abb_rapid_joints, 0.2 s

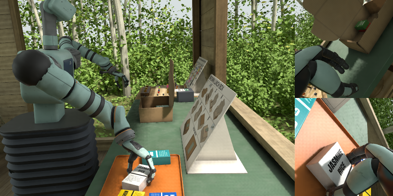R joints 55 97 -88 118 51 -70 113, 380 -496 23, -14 -22 -97, 85 -53 0, 56, tips 13 5 105, 17 73 106, 3 74 105. L joints 84 129 -112 126 142 -19 -50, 331 438 141, 16 -7 -99, -89 42 -17, 32, tips 13 -17 105, 17 -62 106, 4 -62 105. Torso joints 276. Base. Camera 363 -1159 434, 8 97 -24, 99 -10 -6
T_ROB_R: MoveAbsJ [55.4,96.7,-87.9,118.5,51.3,-70.4,113.1], vmax, fine, tool0;
T_ROB_R: g_MoveTo 55.9;
T_ROB_R: Set_thumb [12.6,4.9,104.7];
T_ROB_R: Set_index [17.3,73.2,105.6];
T_ROB_R: Set_middle [3.0,73.6,104.8];
T_ROB_L: MoveAbsJ [84.4,129.4,-112.1,125.9,142.1,-19.5,-49.6], vmax, fine, tool0;
T_ROB_L: g_MoveTo 31.9;
T_ROB_L: Set_thumb [12.7,-17.1,104.6];
T_ROB_L: Set_index [17.4,-61.6,105.6];
T_ROB_L: Set_middle [3.7,-61.7,105.1];
Set_torso [276.1];
Set_base [0.0,0.0,0.0];

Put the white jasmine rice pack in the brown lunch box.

T_ROB_R: MoveAbsJ [55.4,96.6,-87.9,118.4,51.3,-70.4,113.0], vmax, fine, tool0;
T_ROB_R: g_MoveTo 37.9;
T_ROB_R: Set_thumb [13.7,25.6,102.7];
T_ROB_R: Set_index [17.4,61.3,104.6];
T_ROB_R: Set_middle [4.0,65.0,104.2];
T_ROB_L: MoveAbsJ [84.4,129.3,-112.1,125.9,142.1,-19.4,-49.6], vmax, fine, tool0;
T_ROB_L: Set_thumb [12.4,-18.1,104.4];
T_ROB_L: Set_index [17.5,-61.6,105.6];
T_ROB_L: Set_middle [3.7,-61.9,105.8];
